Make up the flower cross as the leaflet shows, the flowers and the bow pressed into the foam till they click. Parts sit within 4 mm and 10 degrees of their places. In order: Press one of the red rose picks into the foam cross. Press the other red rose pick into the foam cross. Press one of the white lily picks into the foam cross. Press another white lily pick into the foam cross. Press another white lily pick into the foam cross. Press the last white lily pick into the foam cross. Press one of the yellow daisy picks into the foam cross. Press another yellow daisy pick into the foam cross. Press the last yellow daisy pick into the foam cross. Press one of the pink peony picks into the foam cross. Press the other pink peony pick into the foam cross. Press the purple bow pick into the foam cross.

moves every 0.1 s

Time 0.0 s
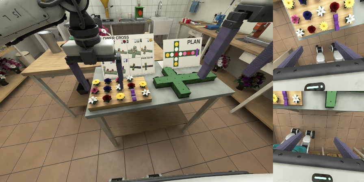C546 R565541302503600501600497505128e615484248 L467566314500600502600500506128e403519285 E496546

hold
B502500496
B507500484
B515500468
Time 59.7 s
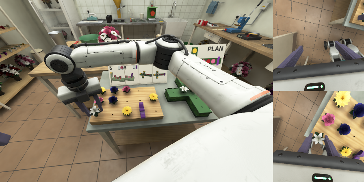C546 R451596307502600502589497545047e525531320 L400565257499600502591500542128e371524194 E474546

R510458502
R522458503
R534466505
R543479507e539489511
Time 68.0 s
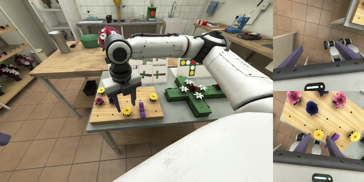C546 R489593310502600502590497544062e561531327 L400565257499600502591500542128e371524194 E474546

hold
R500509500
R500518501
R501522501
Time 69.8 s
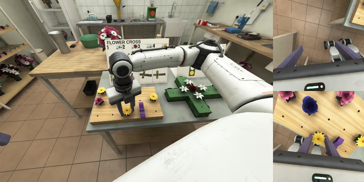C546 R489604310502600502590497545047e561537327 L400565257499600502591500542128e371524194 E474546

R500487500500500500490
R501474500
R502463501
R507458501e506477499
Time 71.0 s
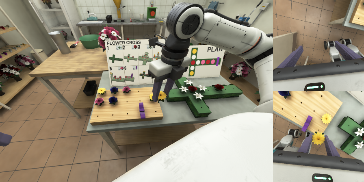C546 R529579313501600502590498545047e599529314 L400566257500600502591500542128e371524194 E474546

R555501504
R556502504
R555501505
R555499505
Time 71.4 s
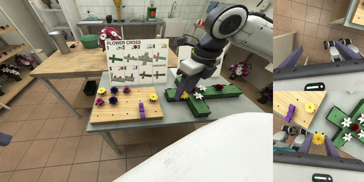C546 R554579315501600502589498545047e620533294 L400566257500600502591500542128e371524194 E474546

R554499506
R554500506e523509453
R555501506e517510456 Le500502501
R552504506e513506458
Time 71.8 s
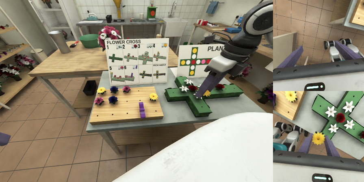C546 R578578317501600502589498545047e631536273 L400565257499600502591500542128e371524194 E474546

R543518505e510499461
R532533504
R518534502
R507526501
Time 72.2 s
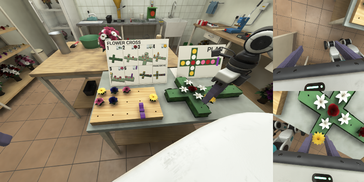C546 R589592318502600502589497545047e634536259 L400566257499600502591500542128e371524194 E474546

R502514500
hold
hold
R499500500
hold
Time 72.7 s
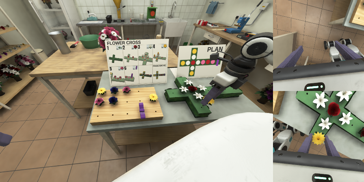C546 R590594318502600502590497544047e634536257 L400566257499600502591500542128e371524194 E474546

R498502499
R498505498
R499507498
R499509500
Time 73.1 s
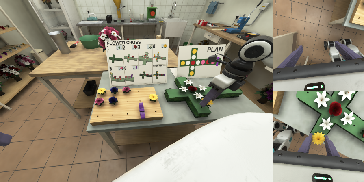C546 R589596318502600502589497545047e634535257 L400566257499600502591500542128e371524194 E474546

R500512501
R500515501
R500516501
R499514500
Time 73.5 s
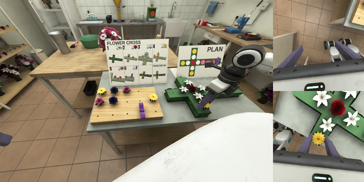C546 R589603318502600502590497544047e634535257 L400566257499600502591500542128e371524194 E474546

R499508500
R499505500
hold
hold
R499504501500499500515
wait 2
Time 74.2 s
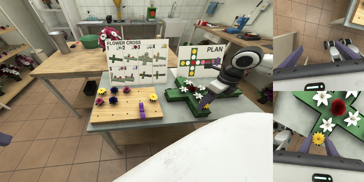C546 R589603318503600502589497545047e634535257 L400566257499600502591500542128e371524194 E474546

hold
hold
hold
R500498499
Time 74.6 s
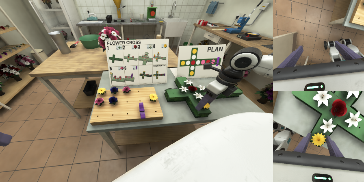C546 R589604318502600502589497545062e634534257 L400566257499600502591500542128e371524194 E474546

R499488499
R498476500e500505501
R497467500
R494463502
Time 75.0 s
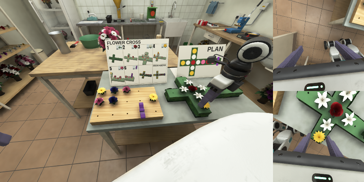C546 R588594318502600503589497545062e634535258 L400565257499600502591500542128e371524194 E474546

R480468505
R464478508
R455489510
R452496510
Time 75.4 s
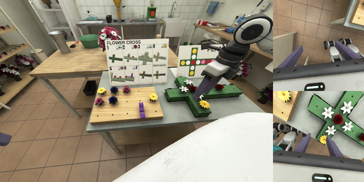C546 R577584321503600503589496545062e630534274 L400565257499600502591500542128e371524194 E474546

R452499509
R452500509500500501500
R452501511
R451502512
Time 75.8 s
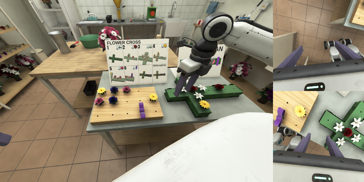C546 R554584325503600502589497545062e619534295 L400565257499600502591500542128e371524194 E474546

R451503512e464497539
R451505512
R454509511
R460515508
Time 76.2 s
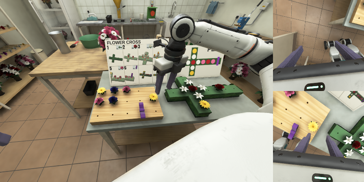C546 R532586331503600502589497545062e603533312 L400565257499600502591500542128e371524194 E474546

R474518506
R488518503
R496511501
hold
